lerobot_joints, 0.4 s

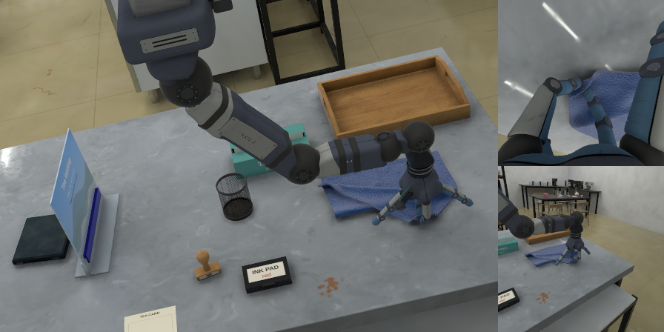R joints 0 29 69 1 -99 -90, 465 -3 16, 0 0 -100, 3 100 0, 6, tips 0 -10 147, 115 0 129, 0 12 146, -115 0 129. Torso joints 512. Base. Camera 119 -1269 1320, -2 78 -63, 98 -12 -18
{"j1.pos": 0.4, "j2.pos": 29.2, "j3.pos": 69.5, "j4.pos": 0.9, "j5.pos": -98.6, "j6.pos": -89.6, "grip.pos": 4, "thumb_x.pos": 0.0, "thumb_y.pos": -10.2, "thumb_z.pos": 146.8, "index_x.pos": 114.7, "index_y.pos": 0.0, "index_z.pos": 129.1, "middle_x.pos": 0.3, "middle_y.pos": 12.2, "middle_z.pos": 146.3, "ring_x.pos": -114.5, "ring_y.pos": 0.0, "ring_z.pos": 129.0, "t1.pos": 512.2, "forward.pos": 0.0, "left.pos": 0.0, "turn_left.pos": 0.0}

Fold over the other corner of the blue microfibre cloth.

{"j1.pos": -0.1, "j2.pos": 29.0, "j3.pos": 69.2, "j4.pos": 0.4, "j5.pos": -98.4, "j6.pos": -88.6, "grip.pos": 0, "thumb_x.pos": 0.0, "thumb_y.pos": -7.4, "thumb_z.pos": 146.8, "index_x.pos": 114.1, "index_y.pos": 0.0, "index_z.pos": 129.5, "middle_x.pos": 0.2, "middle_y.pos": 7.4, "middle_z.pos": 147.0, "ring_x.pos": -114.8, "ring_y.pos": 0.0, "ring_z.pos": 128.8, "t1.pos": 511.9, "forward.pos": -0.1, "left.pos": -0.2, "turn_left.pos": 0.0}
